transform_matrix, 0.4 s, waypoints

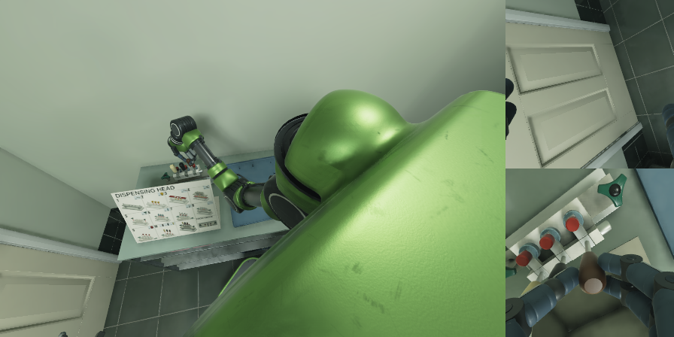R 652 -267 247, -6 -1 -100, -92 -39 6, 15, tips 0 -16 145, 12 16 146, -12 16 147. L 427 422 110, 68 18 -71, -68 -18 -71, 126, tips 0 75 145, 12 -74 147, -12 -74 147. Base. Head -52 55. Camera 78 -57 919, 35 -45 -82, -79 -61 0
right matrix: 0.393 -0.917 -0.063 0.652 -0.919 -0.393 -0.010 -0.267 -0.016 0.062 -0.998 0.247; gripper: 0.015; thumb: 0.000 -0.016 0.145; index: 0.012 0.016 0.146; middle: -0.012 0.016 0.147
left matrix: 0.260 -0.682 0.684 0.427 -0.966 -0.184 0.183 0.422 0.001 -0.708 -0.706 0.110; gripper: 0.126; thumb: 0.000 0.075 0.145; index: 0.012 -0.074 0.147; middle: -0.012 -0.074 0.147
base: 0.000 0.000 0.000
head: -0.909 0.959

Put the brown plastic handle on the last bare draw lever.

right matrix: 0.393 -0.917 -0.064 0.652 -0.919 -0.393 -0.010 -0.267 -0.016 0.063 -0.998 0.241; gripper: 0.000; thumb: 0.000 -0.012 0.143; index: 0.012 0.013 0.145; middle: -0.012 0.010 0.145
left matrix: 0.260 -0.682 0.684 0.427 -0.966 -0.184 0.183 0.422 0.000 -0.708 -0.706 0.110
head: -0.907 0.959
